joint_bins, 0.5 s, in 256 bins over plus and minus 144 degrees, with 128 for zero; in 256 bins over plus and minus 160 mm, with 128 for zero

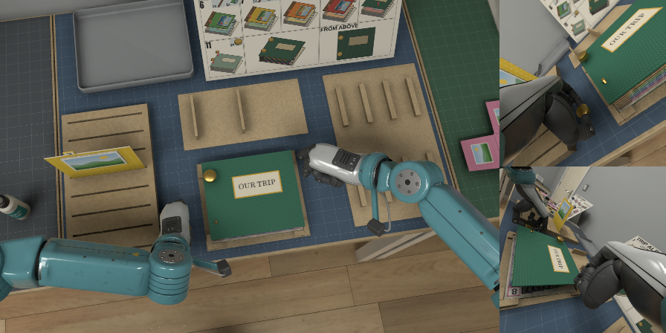R joints 103 78 -104 104 134 -33 -52, 525 -288 81, 14 32 -94, 61 72 33, 0, tips 21 44 80, 18 46 124, 6 43 74. L joints 93 6 -100 109 42 -95 108, 461 -39 7, 0 0 -100, -100 -5 0, 9, tips 17 -30 107, 18 -62 108, 6 -45 63. Torso joints 205. Base. Camera 275 -143 979, 29 -4 -95, -14 -99 0

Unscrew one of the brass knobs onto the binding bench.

128 128 128 128 128 128 128 0 128 128 128 128 128 128 128 128 128 127 128 127 128 127 128 128 0 128 128 128 128 128 128 128 128 128 128 128 128 128
